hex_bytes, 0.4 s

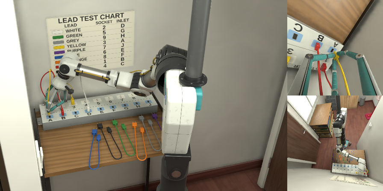R -434 1201 1647, -40 91 -10, -87 -41 -29, 11, tips 0 -8 196, 14 4 198, -13 4 198. Base. Camera 2116, 2 56 83, 100 -3 0

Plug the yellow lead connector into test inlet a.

8097A986A8AD7427F0FFF800800800800800800800800800800800800
